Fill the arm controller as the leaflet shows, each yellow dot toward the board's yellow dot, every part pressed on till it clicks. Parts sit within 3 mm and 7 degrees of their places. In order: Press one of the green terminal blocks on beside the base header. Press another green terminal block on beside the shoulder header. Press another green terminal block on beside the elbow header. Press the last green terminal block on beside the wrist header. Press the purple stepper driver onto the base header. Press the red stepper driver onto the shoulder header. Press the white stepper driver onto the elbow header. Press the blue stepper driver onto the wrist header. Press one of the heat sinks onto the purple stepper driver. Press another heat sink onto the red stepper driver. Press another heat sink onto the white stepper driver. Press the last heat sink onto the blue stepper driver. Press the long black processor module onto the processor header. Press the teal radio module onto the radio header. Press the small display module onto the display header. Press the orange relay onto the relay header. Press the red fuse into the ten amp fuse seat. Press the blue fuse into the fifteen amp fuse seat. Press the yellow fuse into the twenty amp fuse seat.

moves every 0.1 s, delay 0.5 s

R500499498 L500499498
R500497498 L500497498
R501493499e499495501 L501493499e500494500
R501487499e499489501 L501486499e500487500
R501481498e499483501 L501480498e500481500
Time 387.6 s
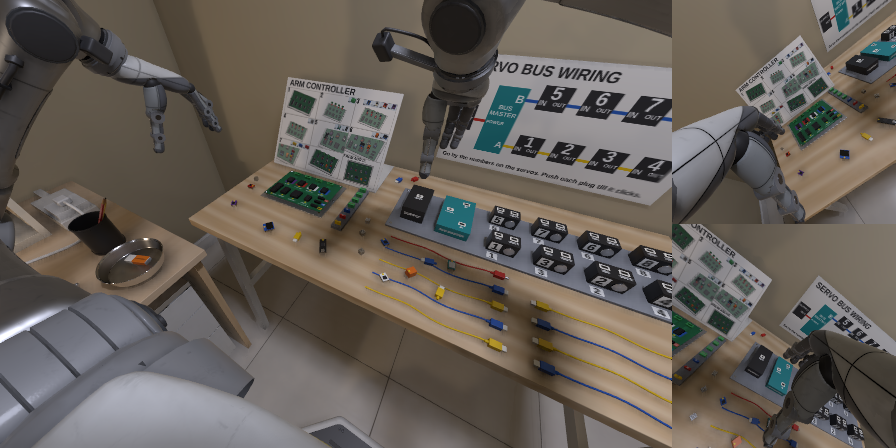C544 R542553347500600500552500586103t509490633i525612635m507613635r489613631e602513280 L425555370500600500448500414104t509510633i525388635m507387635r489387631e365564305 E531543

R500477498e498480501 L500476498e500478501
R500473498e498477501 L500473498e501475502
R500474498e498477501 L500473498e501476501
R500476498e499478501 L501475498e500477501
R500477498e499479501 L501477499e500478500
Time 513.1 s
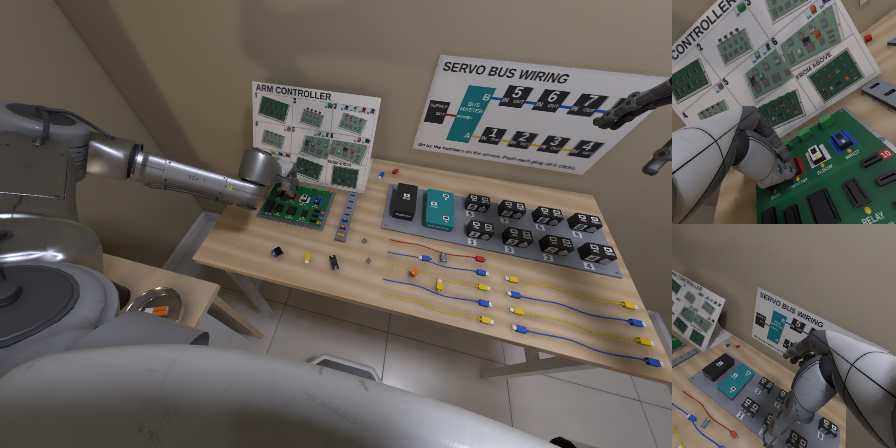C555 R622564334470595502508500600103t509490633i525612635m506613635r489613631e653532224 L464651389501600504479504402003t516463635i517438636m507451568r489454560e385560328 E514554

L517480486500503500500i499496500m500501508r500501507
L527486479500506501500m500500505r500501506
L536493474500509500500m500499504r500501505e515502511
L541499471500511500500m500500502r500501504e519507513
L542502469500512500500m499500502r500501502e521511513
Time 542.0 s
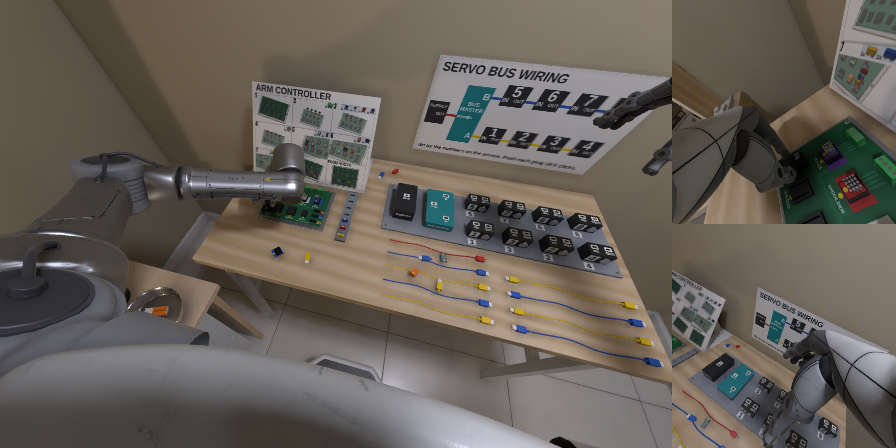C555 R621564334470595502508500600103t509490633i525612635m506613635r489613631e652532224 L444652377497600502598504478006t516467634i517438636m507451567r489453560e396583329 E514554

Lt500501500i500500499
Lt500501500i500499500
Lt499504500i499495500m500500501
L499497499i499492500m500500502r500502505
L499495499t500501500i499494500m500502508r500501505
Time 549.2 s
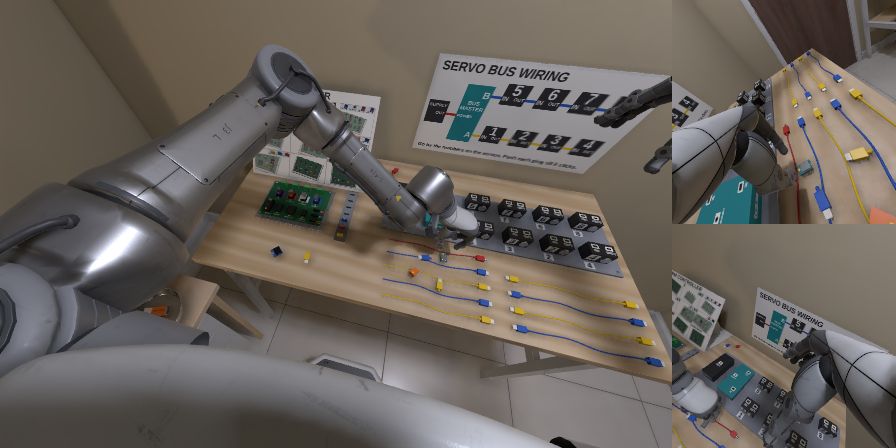C555 R621564334470595502508500600103t509490633i525612635m506613635r489613631e652532224 L577646332503600500400503507014t515471634i516428635m507453580r489457571e476550344 E514554

L498516498
L499511498t500497500i500504500
L499506499t500496500i500505500
L499504499i501505500
L499502499t501496500i501506500
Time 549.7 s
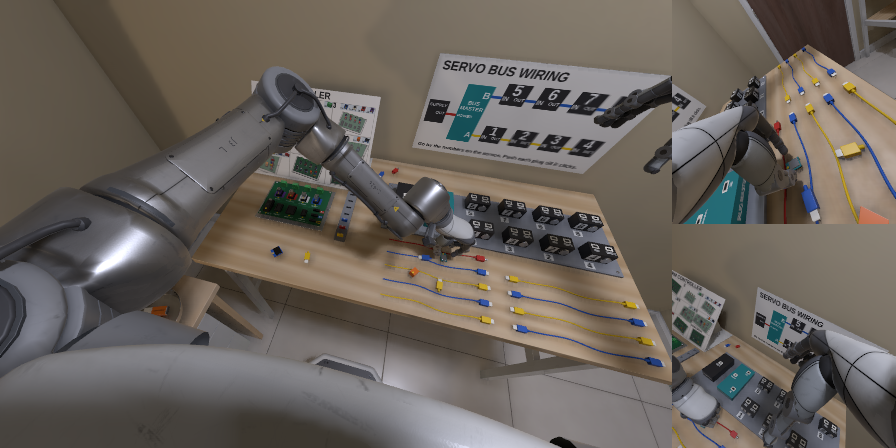C555 R621564334470595502508500600103t509490633i525612635m506613635r489613631e652532224 L577654330503600500400503508014t515471634i516428635m507453580r489457571e476557344 E514554

L499501499t501496500i501505500
Lt501495500i500505500
Lt501494500i500505500
Lt501494500i500506500
Lt501495499i501503499
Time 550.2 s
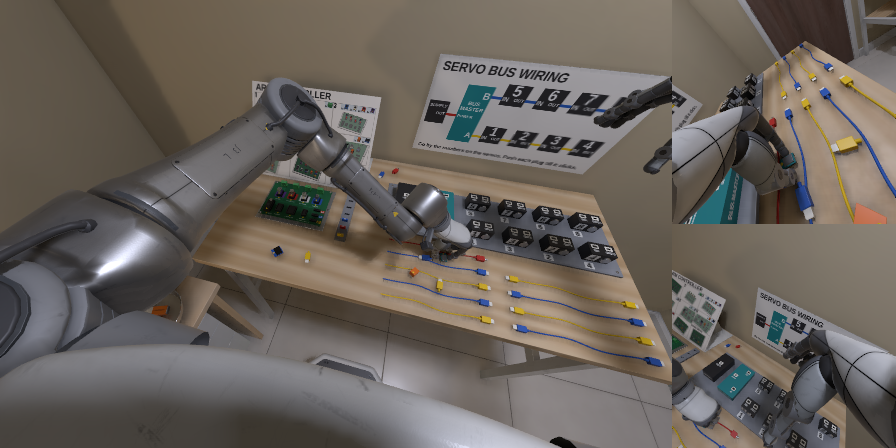C555 R621563334470595502508500600103t509490633i525612635m506613635r489613631e652532225 L577657330502600500400502508011t515470634i517433636m507453580r489457571e477561343 E514554

Lt501491498i501507497m500500498r500500499
Lt501487496i502511495m500500496r500500497
L499494499t502486496
L499486499t502485496i502511496m500500497r500500497
L498477499500498499500t501486496m500500497r500500497
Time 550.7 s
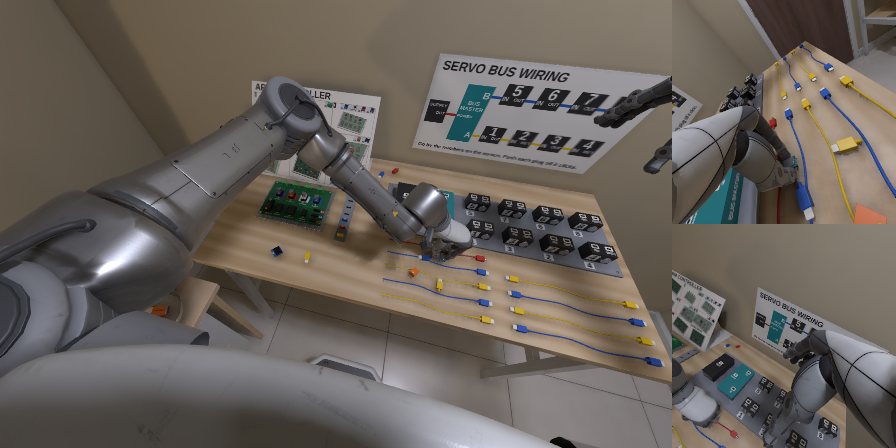C555 R621563334470595502508500600103t509490633i525612635m506613635r489613631e652532225 L577657330502600500400502508007t515469635i517439637m507453580r489457571e477560343 E514554

L496471498500494499500t501486496m500500497r500500497
L488471502500490500500t501486496m500500497r500499497
L476474507500485500500t501487497m500500497r500499497
L463482512500480500500t501487497m500500497r500499497
L453491516500475500500t501487497m500500497r500499497e449516507
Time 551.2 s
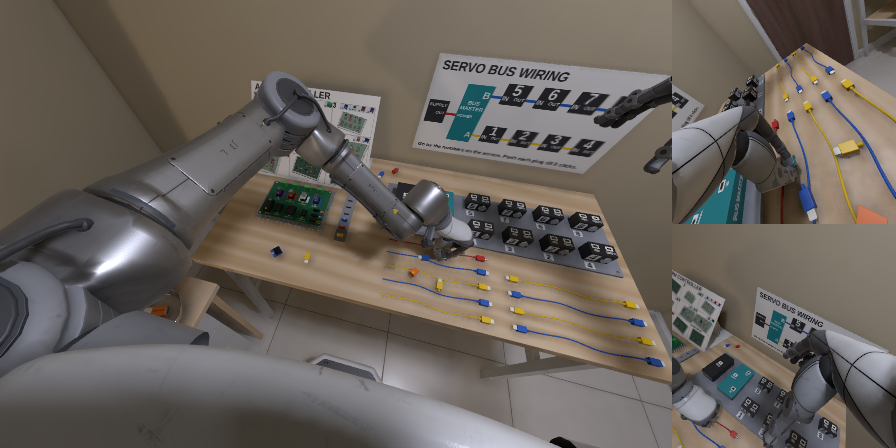C555 R621564334470595502508500600103t509490633i525612635m506613635r489613631e652532224 L577654329503600500400503508005t516468634i517440635m507453576r489457567e476559343 E514554

L449498518500471500500t501487496m500500497e451520503
L450501517500469500500t501487496m500499498r500499498e457522499
L452501515500469500500t501487496m500499498r500498499e462519497
L453502515500468501500t501487497
L454501514500468501500t501487497
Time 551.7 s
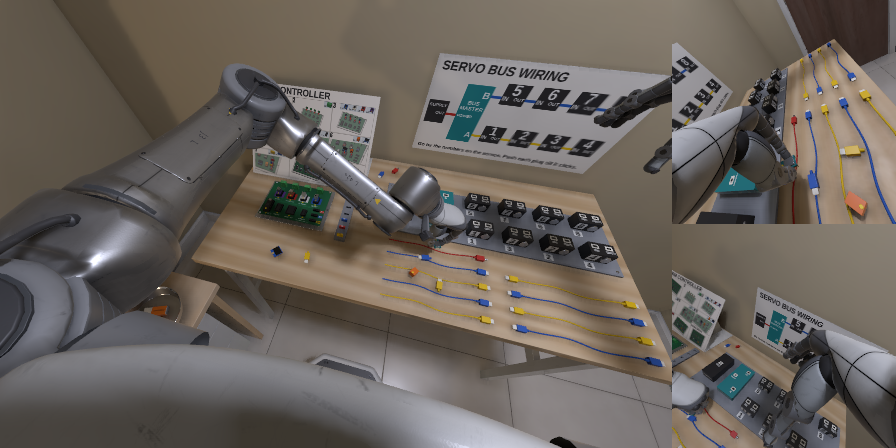C555 R621563334470595502508500600103t509490633i525612635m506613635r489613631e652532224 L566641333503600501402503483005t516467635i518439635m507453571r489455562e462557347 E514554

L455501513500468501500t501487497
L456501513500468501500t501487496e481511495
L458500513500468501500t501487496e485507496
L459500513500468501500t501487496e488507496
L460501513500468501500t501487497e489508496
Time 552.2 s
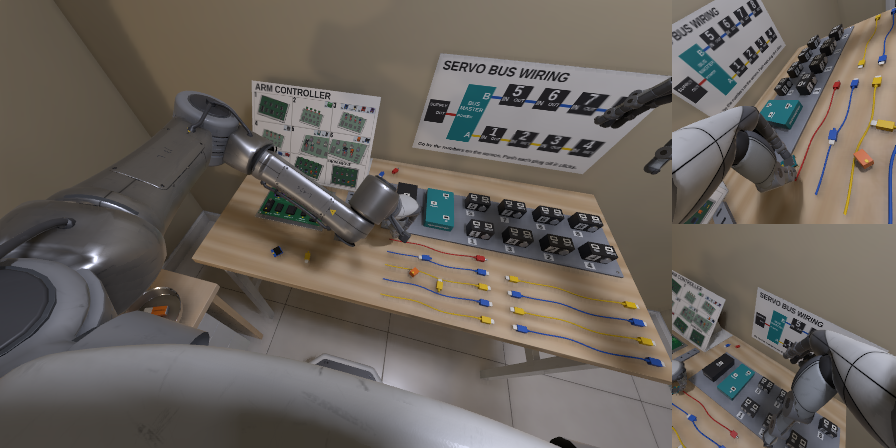C555 R621564334470595502508500600103t509490633i525612635m506613635r489613631e652532224 L542642342503600502425504434006t516467634i518439635m507452568r489453560e439567347 E514554

L460501513500467501500t501487497
L459501514500467502500t501487497
L459501514500468502500t501487496
L459501513500468501500t501487496e490507495
L458501513500468501500t501487496e489505495
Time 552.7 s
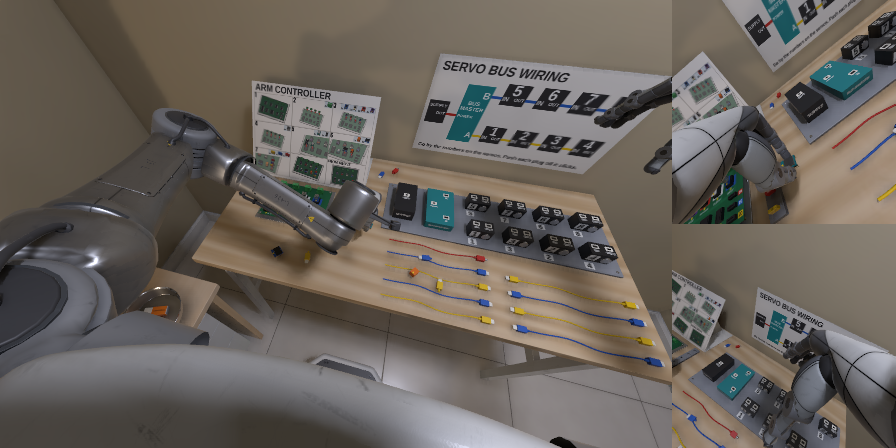C555 R621564334470595502508500600103t509490633i525612635m506613635r489613631e652532224 L521642350502600502472503404006t516467634i518439636m507452568r489453560e428573345 E514554

L456502514500468501500t501487496e488506494
L455503514499467501500t501487497e487505494
L454502515499467501500t501487497e487493498
L453500516500468501500t501487497e486490498
L451500517500468501500t501487496e485485499
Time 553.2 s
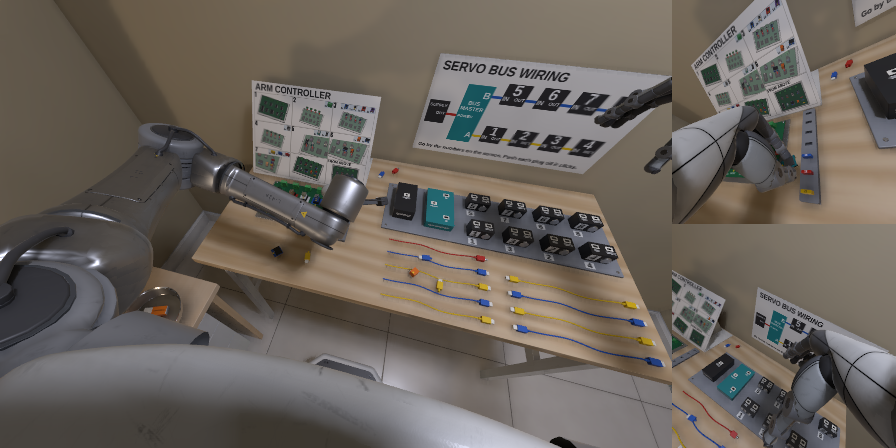C555 R621564334470595502508500600103t509490633i525612635m506613635r489613631e652532224 L500642357501600503529502404006t516467634i518439636m507452568r489453560e421578342 E514554

L449501517499469501500t501487496e483484498
L449500517499471501500t501487496e481486496
L453503516500475501500t501487497
L459509514500480501500t501487497
L470514509500486501500t501487497
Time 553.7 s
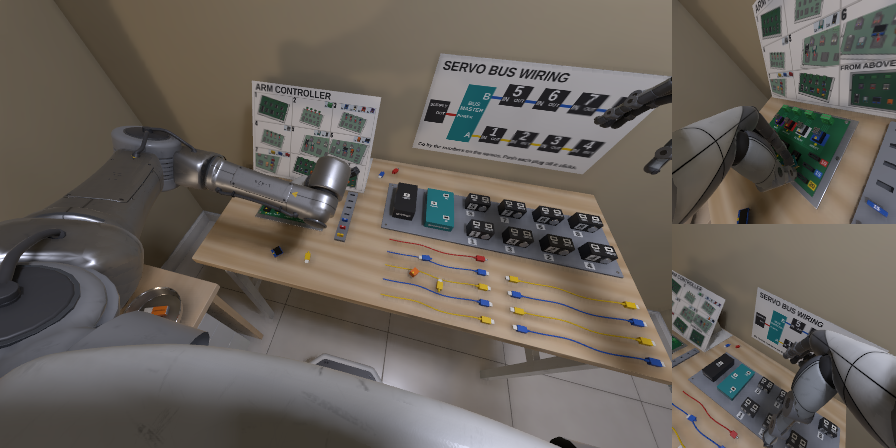C555 R621564334470595502508500600103t509490633i525612635m506613635r489613631e652532224 L478643365499600502576502435006t516467635i518439635m507452568r489453560e412577339 E514554

L485516504500491500500t501487496
L495514500t501487496
L499507500500498500500t501487496
Lt501487496
Lt501487497
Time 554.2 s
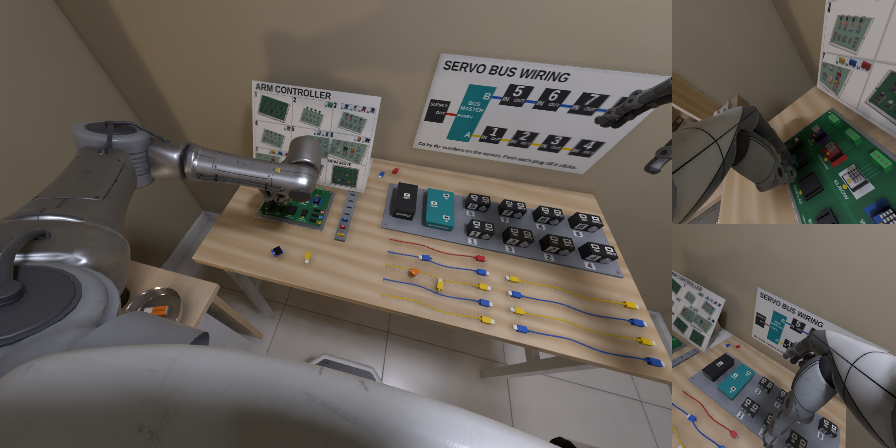C555 R621563334470595502508500600103t509490633i525612635m506613635r489613631e652532224 L455645374498600500596502473006t516467635i518439636m507452568r489453560e402572336 E514554

Lt501487497
Lt501487497
Lt501487496
Lt501487496
Lt501487496
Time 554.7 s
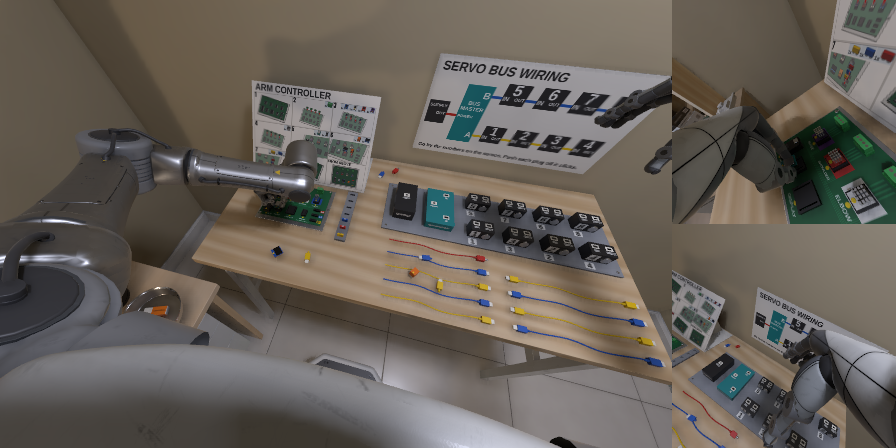C555 R621564334470595502508500600103t509490633i525612635m506613635r489613631e652532224 L453650375498600500598502480006t516467634i518439636m507452568r489453560e401575335 E514554

Lt501487496
Lt501487497
L499499500500500501500t501487497
L500498501500498502500t501487497
L501500502t501487496
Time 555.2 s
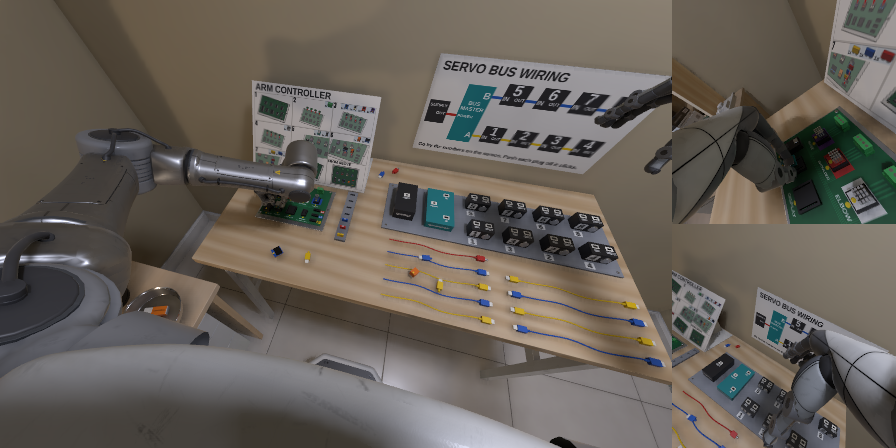C555 R621564334470595502508500600103t509490633i525612635m506613635r489613631e652532224 L453650375498600500598502479006t516467634i518439636m507452568r489453560e401575335 E514554

L500504501t501487496
L499505500t501487496
L498503499t501487496
L499501499t501487497
Lt501487497
L499501499t501487497
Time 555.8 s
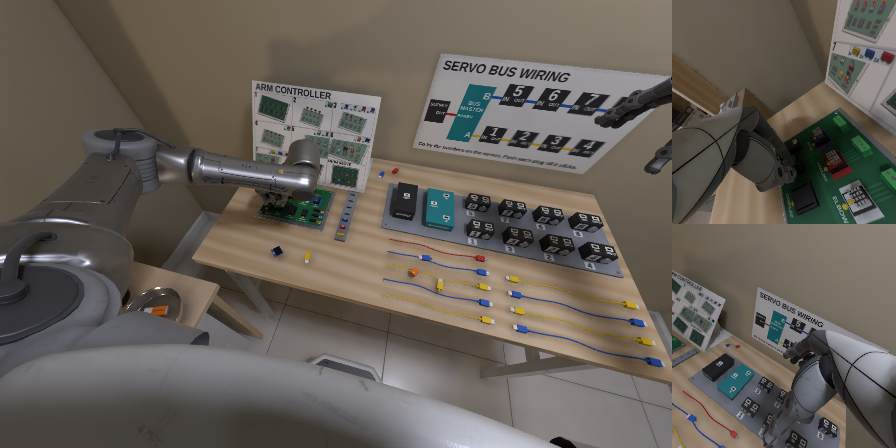C555 R621564334470595502508500600103t509490633i525612635m506613635r489613631e652532224 L453650375496600500598504481006t516467634i518439636m507452568r489453560e403576336 E514554

Lt501487496
Lt501487496
Lt501487496
Lt501487497
Lt501487497
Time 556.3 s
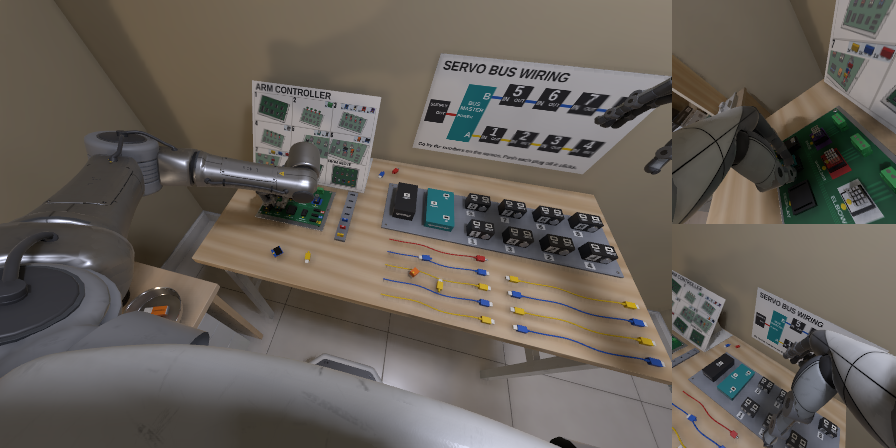C555 R621564334470595502508500600103t509490633i525612635m506613635r489613631e652532224 L453651375496600500598504481006t516467635i518439636m507452568r489453560e403577336 E514554

Lt501487497
Lt501487496
Lt501487496
Lt501493498i501506498
L499499499t500500501i500501500
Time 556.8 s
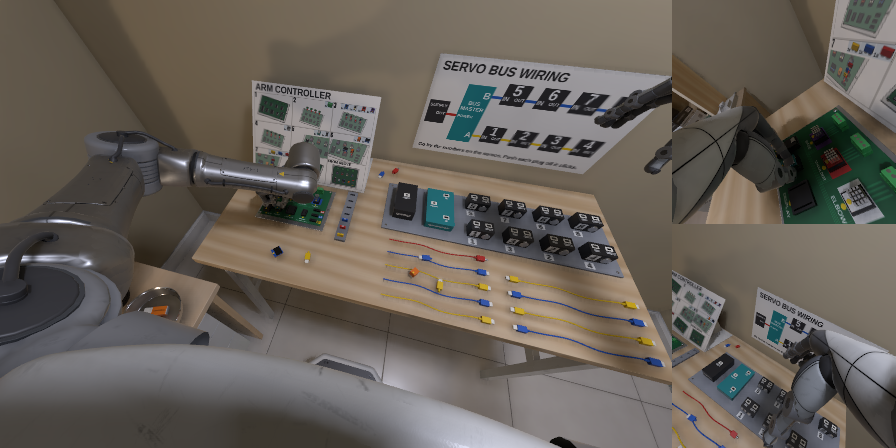C555 R621564334470595502508500600103t509490633i525612635m506613635r489613631e652532224 L453652375496600500598504481006t516467634i518439636m507452568r489453560e403577336 E514554

Lt500501500i500499500
hold
Lt500501499i500499499
Lt500501500i500499500
L499499500t499505500i499495500m500500501
L499497500t500503500i499493500m500500502r500502505
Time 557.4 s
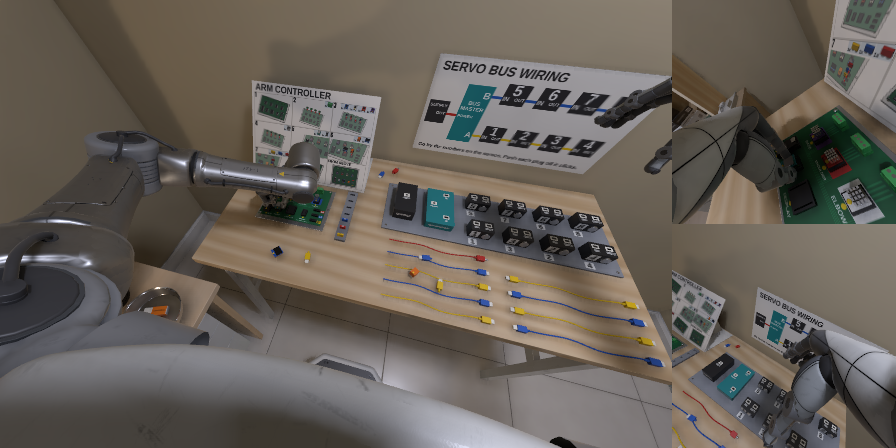C555 R621564334470595502508500600103t509490633i525612635m506613635r489613631e652532224 L453652375496600500598504481008t515468635i517438636m507452568r489453560e403577336 E514554

L500494499t500501500m500501508r500501505
L501491499t500497500m500501505r500501506
L501492499t501494500i500505500m499501509r500502507
L501494499t501493500i500505500
Lt501494500i500505500
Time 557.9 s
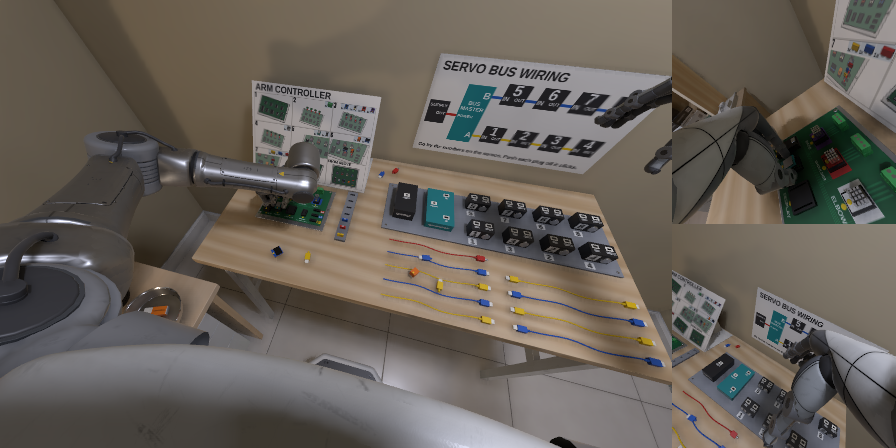C555 R621564334470595502508500600103t509490633i525612635m506613635r489613631e652532224 L453652375496600500598504481013t515472635i517434636m507452568r489453560e403577336 E514554

Lt501495500i501505500
L499501499t501495500i501505500m500500501
L499504500t501495500i501505500
L499506500t501495500i500505500
L500507500t500499500i500505500
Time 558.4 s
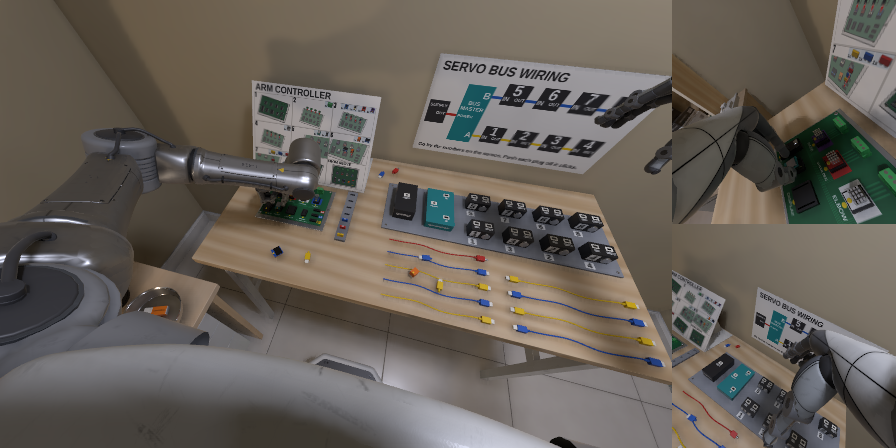C555 R621564334470595502508500600103t509490633i525612635m506613635r489613631e652532224 L454648375496600500598504481006t516466634i517434636m507453579r489456571e403575336 E514554

L499507499t500497498i500504498
L499509498t500493497i501507496m500500497r500500498
L499509498t500493498r500500497
L499508497m500500496r500500497
Lt500494498i501507498m500500497r500500497
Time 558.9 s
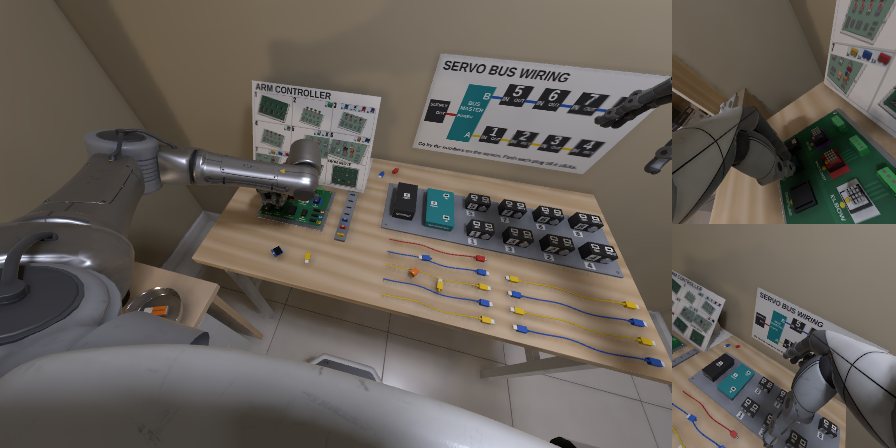C555 R621564334470595502508500600103t509490633i525612635m506613635r489613631e652532224 L454650376496600500598504481000t517460635i517440636m507453580r489456571e404576336 E514554

Lt500494498m500500497r500499497
hold
Lt500493498m500500497r500499498
Lt501492498i502509497m500500497r500499498
Re501495501 L499501498t500494498i501506498m500500498e503497500
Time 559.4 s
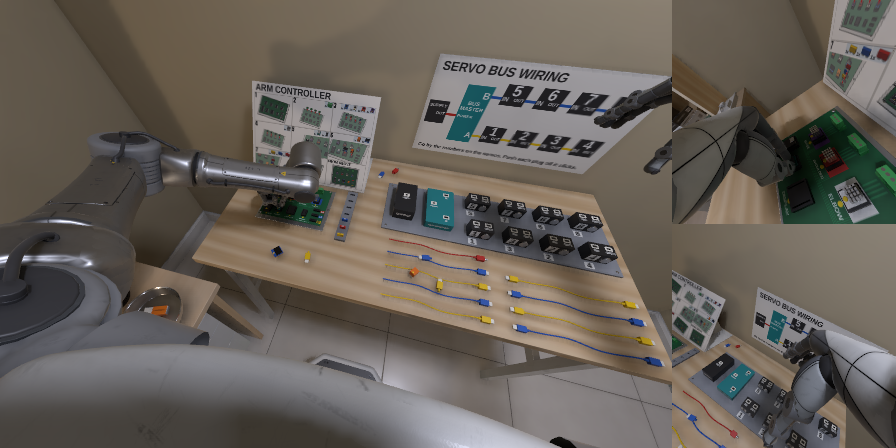C555 R621564334470595502508500600103t509490633i525612635m506613635r489613631e652532225 L454651376496600501598504481000t517459634i518441635m507453577r489456568e404577336 E514554

L499492498t499503500i500496500m500500502r500501502
L499484494500502500500t497514500i498485500r500501506
L500480487500505500500t497519501i498480501m500502505r500501506
L500482478500510500500m500502504r500501505
L500489471500515500500m500501504
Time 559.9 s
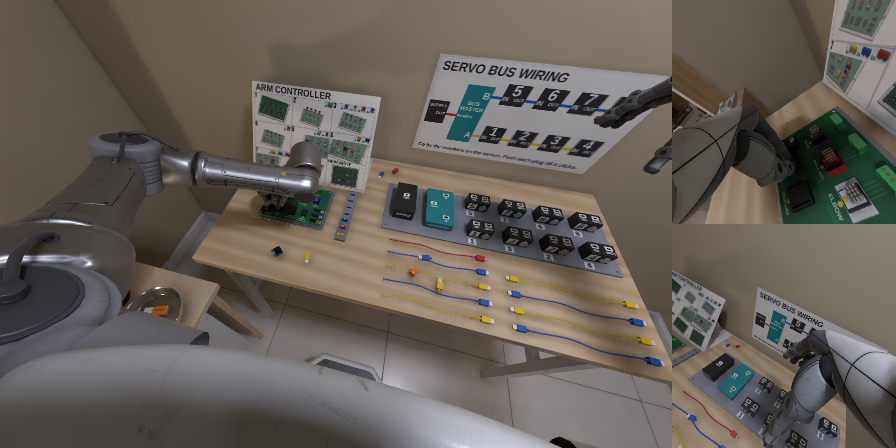C555 R621564334470595502508500600103t509490633i525612635m506613635r489613631e652532225 L454651376496600501598504481000t517459634i518441635m507453572r489455564e404577336 E514554

L500496467500518500500m500499502
L501501466499519500500e487498493
L501503467499519500500m500499501e489498494
L501503468499519500500m500499501e489498494
L501503469500519500500
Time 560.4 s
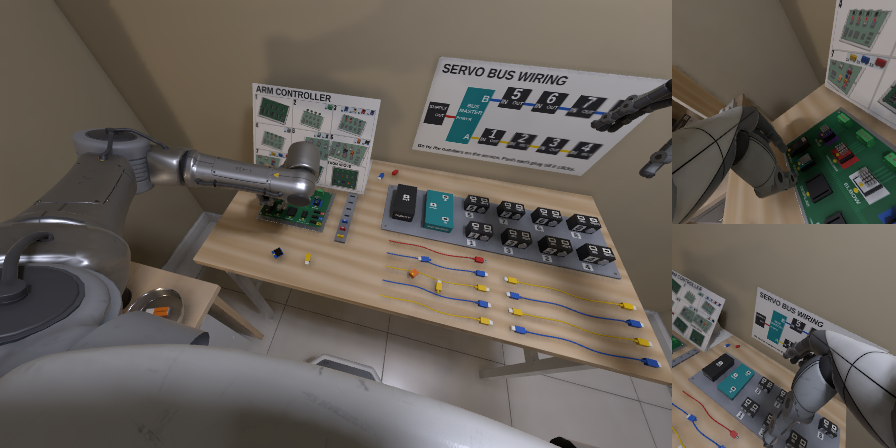C555 R621566334470595502508500600103t509490633i525612635m506613635r489613631e652532224 L454646369496600501596504471020t514475634i516423635m507455578r489457571e401575335 E514554

L501504468500519499500
L501505467500518499500
L501504466499516500500
L501503469499513500500e496505495
L502503475500509499500e494519487
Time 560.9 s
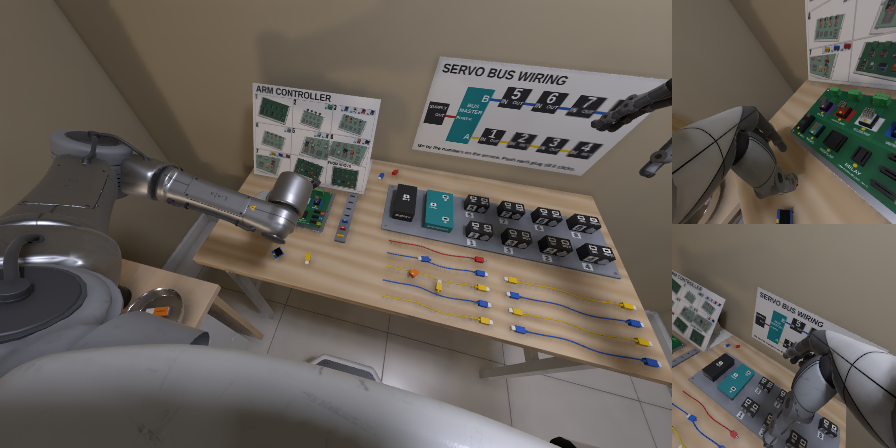C555 R622565334470595502508500600103t509490633i525612635m506613635r489613631e652532224 L455646353496600502581504441023t514476634i516422635m507453580r489457571e394573331 E514554

L501501484e492529481
Le494521486
L498500498500500500500
hold
hold
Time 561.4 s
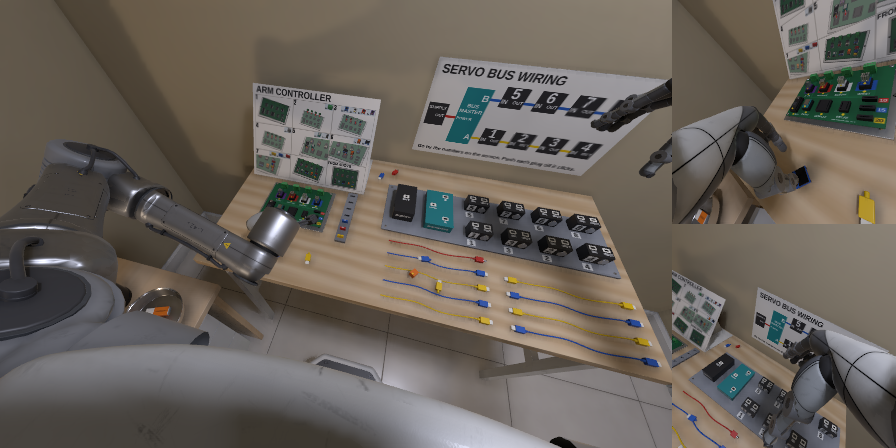C555 R622565334470595502508500600103t509490633i525612635m506613635r489613631e653532224 L456648337497600503561504421023t514476634i516422635m507453580r489457571e389576327 E514554

hold
hold
hold
L500503500
L501510502
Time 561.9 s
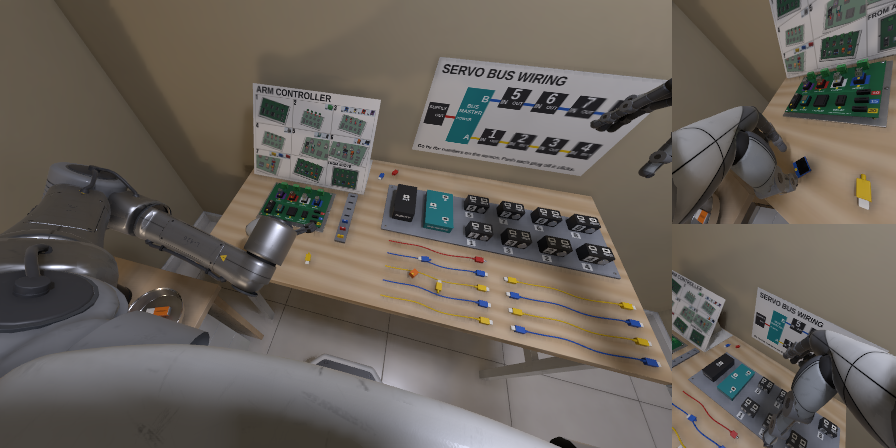C555 R622566334470595502508500600103t509490633i525612635m506613635r489613631e653532224 L456649334498600503559504419023t514476634i516422635m507453580r489457571e387584322 E514554

L501517502
L501521502
L500520501
L499516500
L499511500t501497500i500504500
Lt501495500i500505500
L499503499t501496500i500505500
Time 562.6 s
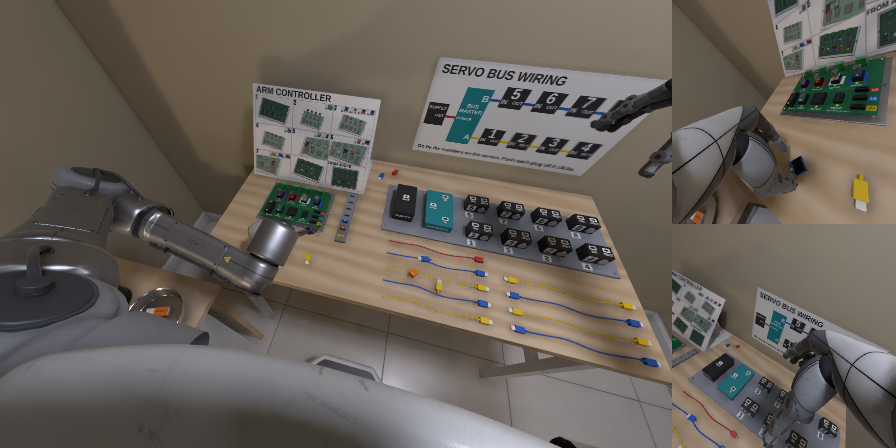C555 R622566334470595502508500600103t509490633i525612635m506613635r489613631e653532224 L457652335497600503559504419023t514476634i516422635m507453580r489457571e387586322 E514554

L499502500t501496500i500506500
Lt501496500i500505500
L499501500t501495500i500506500
Lt501495500i500506500
Lt501494500i500504500
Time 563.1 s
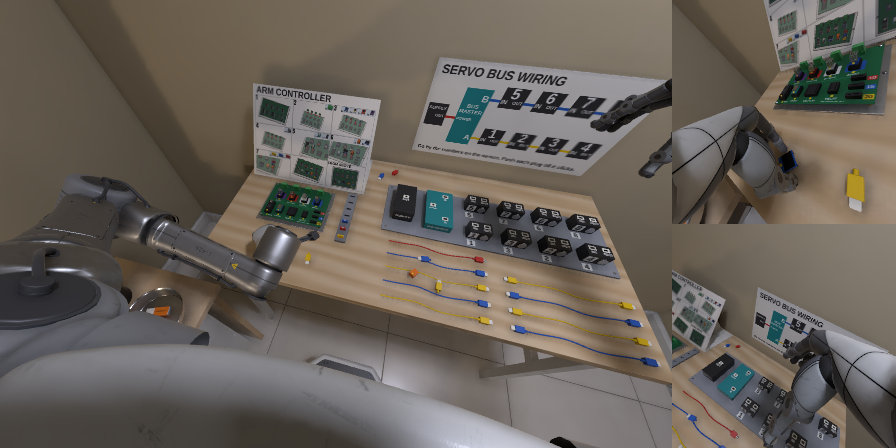C555 R622565334470595502508500600103t509490633i525612635m506613635r489613631e653532225 L457659336498600503559503419020t514475634i516425636m507453580r489457571e388589321 E514554

Lt501495499i501504499r500500499
Lt501490498i502508497m500500497r500499497
Lt501487497i502512496r500500497
L499495500500500500500t501487497m500500496r500500497
L498486500t501486497i501511497m500500497r500500497
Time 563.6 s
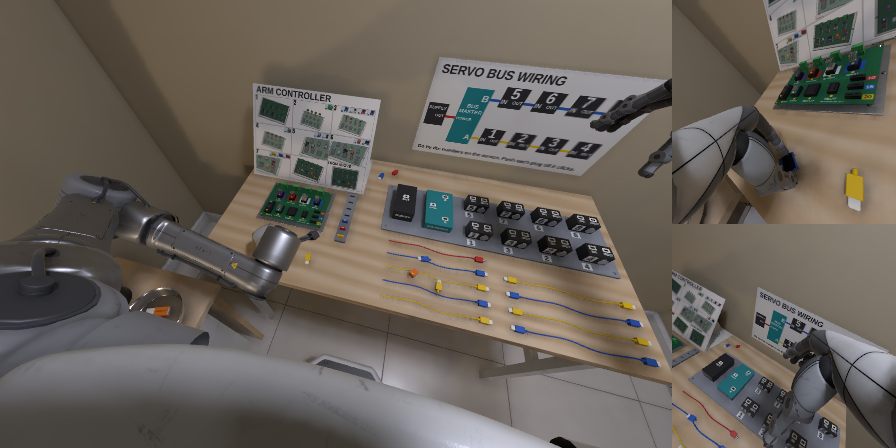C555 R622566334470595502508500600103t509490633i525612635m506613635r489613631e653533225 L457659336498600502559503419015t515474635i516432636m507453580r489457571e388589321 E514554

L498477500500498500500t501486497m500500497r500500497
L499471501500495500500t501486497m500500497r500499497
L501471509500491501500e508483515
L503476522500487501500t501487497i502512496m500500497r500499497e515474524
L505483532500483501500e519474526
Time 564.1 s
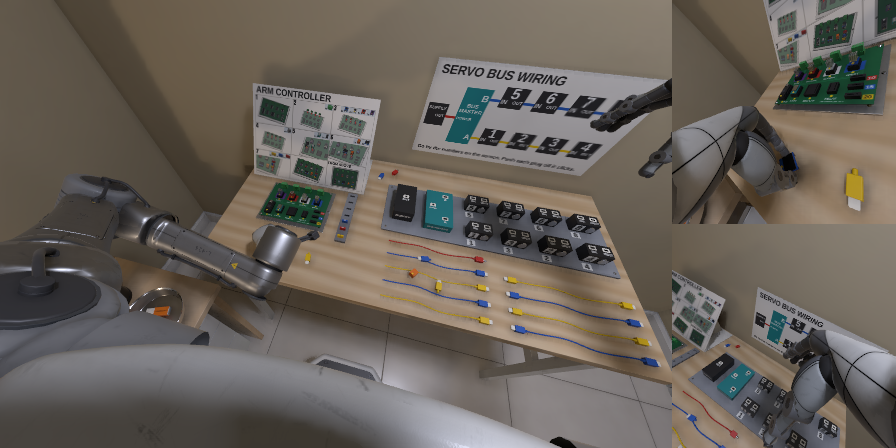C555 R622566334470595502508500600103t509490633i525612635m506613635r489613631e653532225 L457658336498600502559503419014t515473634i517434635m507453577r489457568e388589321 E514554

L505491535500481500500t501487497m500500497r500499497e520482521
L505494536500480500500e521488518
L505497535500480500500t501487497m500499497r500499498e522492516
L506498535500480500500e523495515
L506500536500481500500e525494515
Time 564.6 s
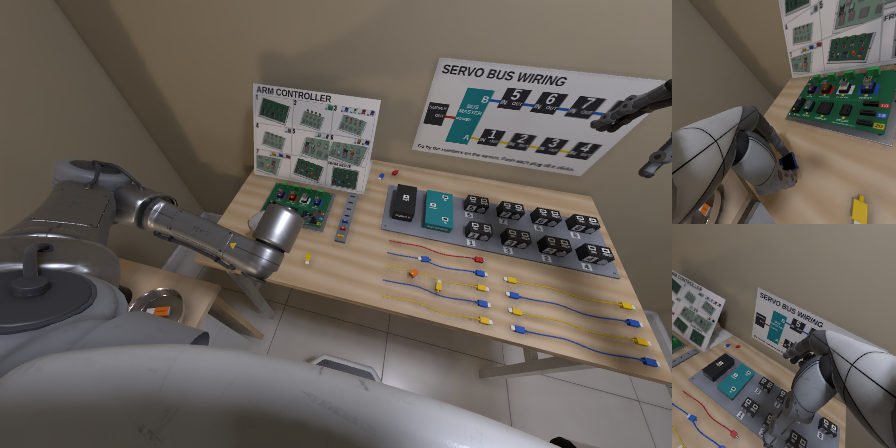C555 R622566334470595502508500600103t509490633i525612635m506613635r489613631e653532225 L458646340498600502568503427013t515472634i517433636m507453572r489455564e390582326 E514554

L505504536500482500500e527491516
L504510534501484500500e525495513
L502514525501488500500e520503508
L501516512501493500500
L499513503501497500500
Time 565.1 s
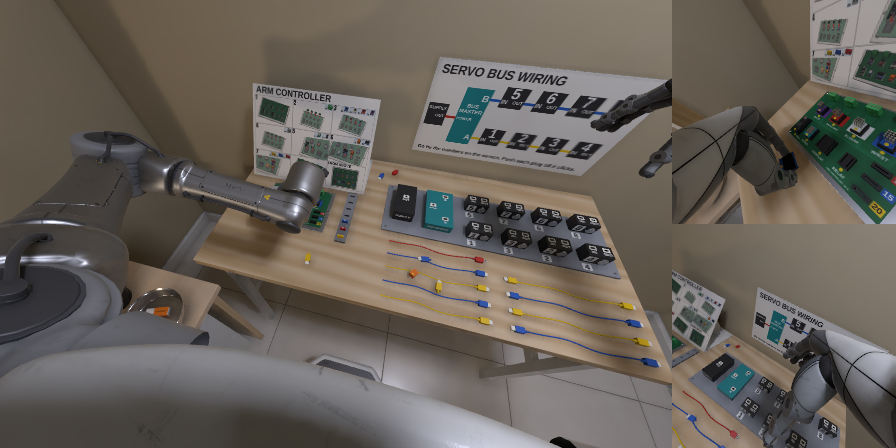C555 R621566334470595502508500600103t509490633i525612635m506613635r489613631e652532224 L461644358497600501589503455014t515472634i517433636m507452568r489454560e400575334 E514554

L498507499
hold
hold
hold
hold
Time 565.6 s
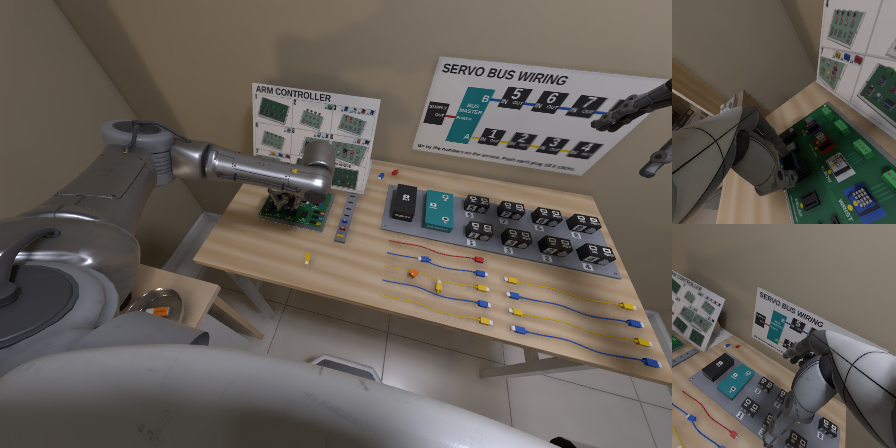C555 R621566334470595502508500600103t509490633i525612635m506613635r489613631e652532224 L463649372496600499597504478014t515472634i517433636m507452568r489454560e410574339 E514554

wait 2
L499500500500500499500
L500500500500499498500
L500501500500498498500
L499503499
L499504499
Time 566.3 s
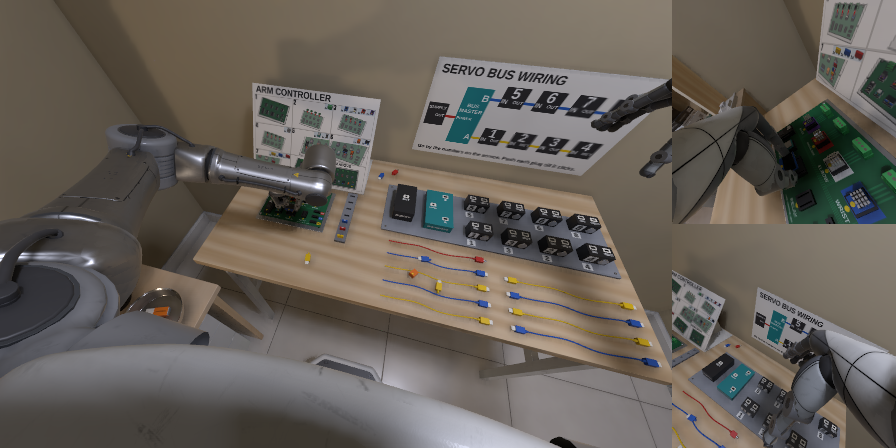C555 R621565334470595502508500600103t509490633i525612635m506613635r489613631e652532224 L463651373496600500598504479014t515472634i517433636m507452568r489454560e411576339 E514554

L499504499
L499503500
L499502499
L499501499
hold
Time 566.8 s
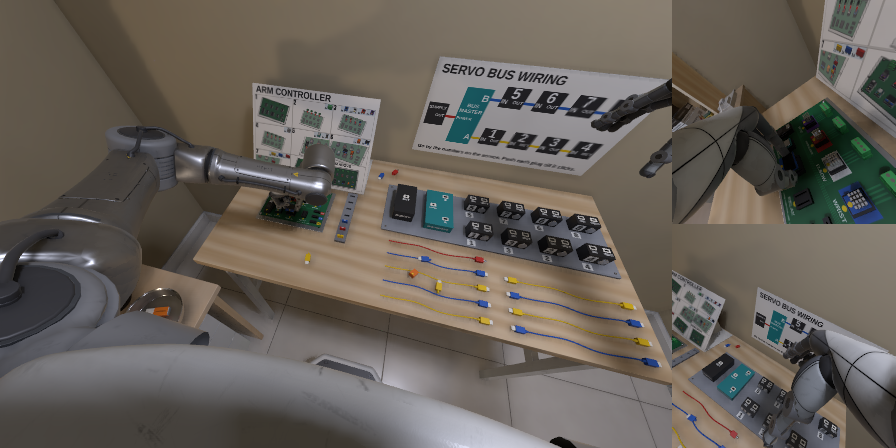C555 R621565334470595502508500600103t509490633i525612635m506613635r489613631e652532224 L463652373498600500598502481014t515472634i517433636m507452568r489454560e410576339 E514554

hold
hold
hold
hold
hold
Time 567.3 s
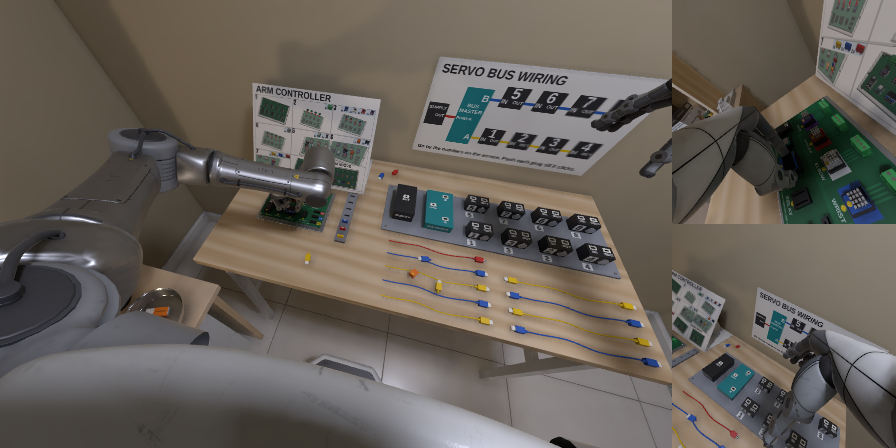C555 R621565334470595502508500600103t509490633i525612635m506613635r489613631e652532224 L463653373498600500598502480014t515472634i517433636m507452568r489454560e410577339 E514554

hold
Lt501493499i501506499
L499499500t500501500i500501500
Li500499500
hold
Lt500501500i500499500
L499499499
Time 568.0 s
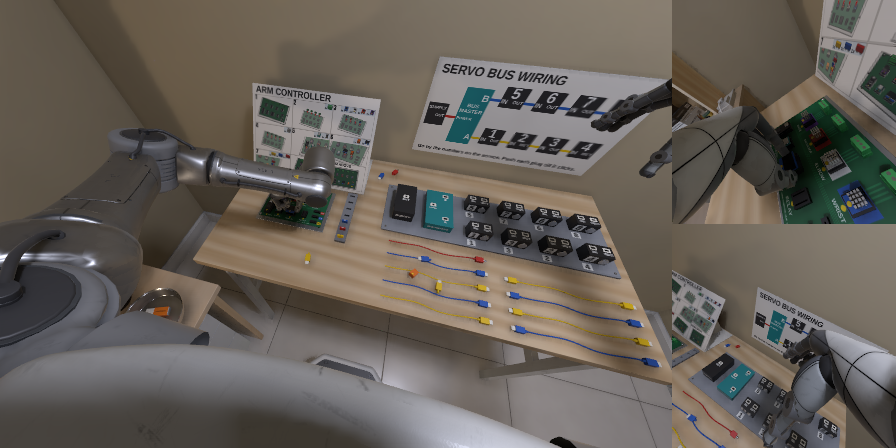C555 R621565334470595502508500600103t509490633i525612635m506613635r489613631e652532224 L463653373498600500598502480014t515472634i517433636m507452568r489454560e411577339 E514554

L500498499t499505500i499495500m500500501r500500501
L500496499t500503500i500493500m500500502r500502505
L500493499t500501500m500501507r500501506
L499492499t501495500i500505500m499501511r500502510
L498494499t501492500
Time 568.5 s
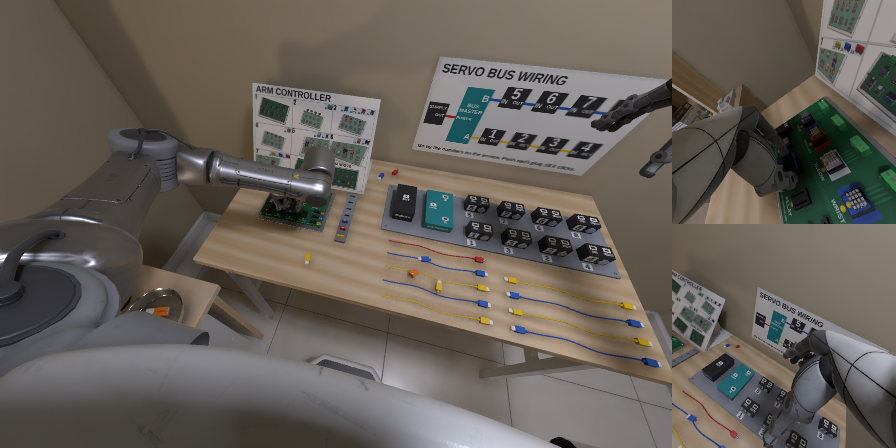C555 R621565334470595502508500600103t509490633i525612635m506613635r489613631e652532224 L463653373498600500598502480017t514474634i517431636m507452568r489454560e411577339 E514554

L498496499t501493500i500507500m500500505
Lt501494500i500507500
Lt501495500i501507500
L498500499t501495500i501508500
Lt501495500i501508500
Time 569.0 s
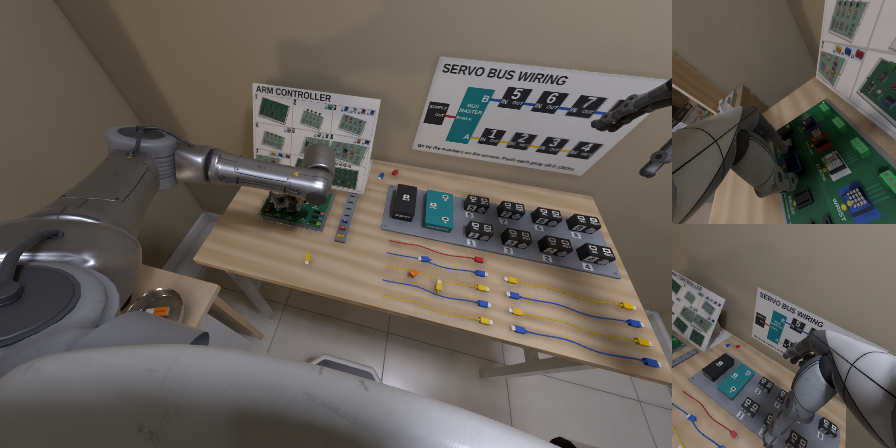C555 R621565334470595502508500600103t509490633i525612635m506613635r489613631e652532224 L463651373498600500598502480018t514475635i517428636m507453577r489456569e410576339 E514554

L498502499t501495500i501507499
L499504499t501495500
L499506499t500498499
L499506499t501494498i501506498m500500499r500500499
L498507499t501490496i502510496m500500496r500500497
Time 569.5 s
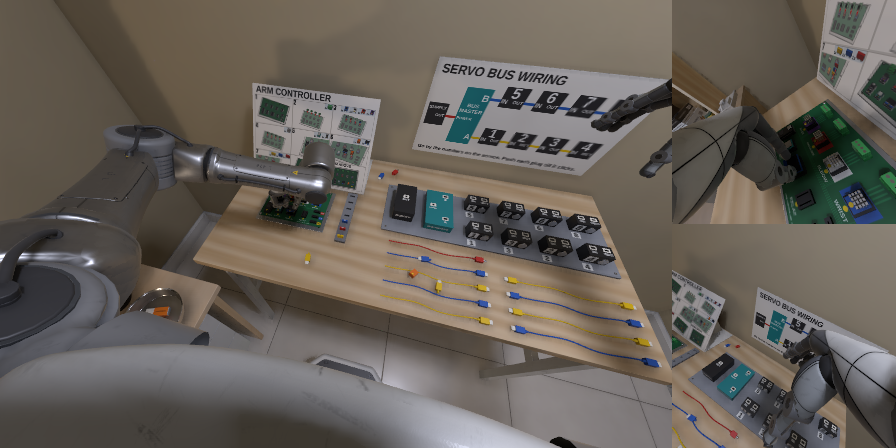C555 R621565334470595502508500600103t509490633i525612635m506613635r489613631e652532224 L463650373498600500598502480003t516465635i517439636m507453580r489457572e410576339 E514554

L499508499t501488496i502512495
L498508500t501489497i501508497m500500497r500500497
Lt501489497m500500497r500500497
L499506500t501489497m500500497r500500497
L499506500t501493498i500501500m500500497r500499497
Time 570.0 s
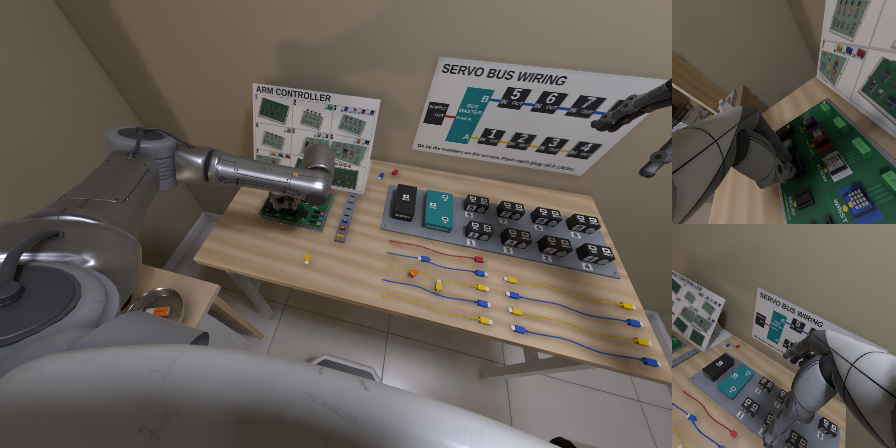C555 R621565334470595502508500600103t509490633i525612635m506613635r489613631e652532224 L463652373498600500598502480000t516462634i518445635m507453579r489457571e410577339 E514554

Lt501493498m500500497r500499497
hold
L499504500t500493498r500499499
L498497499t500497499i499494501m500500502r500500502
L499488499500501500500t499504500i498484502m500500506r500501505
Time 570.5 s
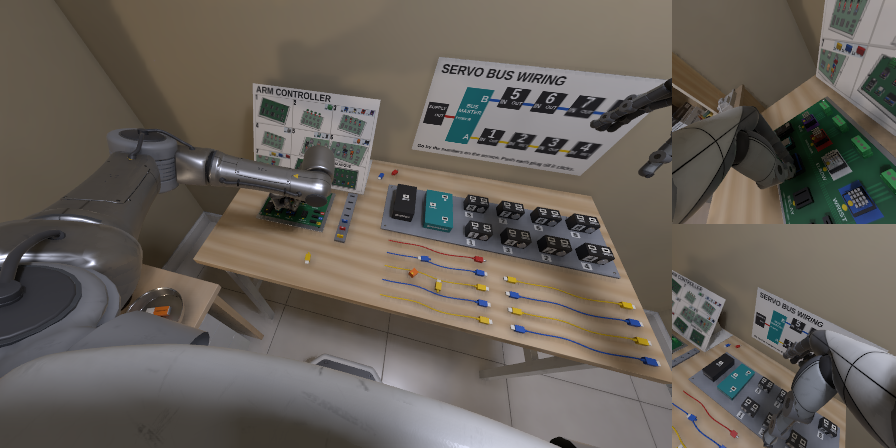C555 R621565334470595502508500600103t509490633i525612635m506613635r489613631e652532225 L463653373498600500598502480000t516463634i519450634m507453574r489456566e410577339 E514554

L505480495500504500500t498509500i497478502m500501508r500501507e501488504
L513478490500508500500t499510500i498478501m500500506e506481508
L523484484500513500500i499489499e512481510
L530490482500518500500i500497499e518488510
L536496478500523500500e521497508
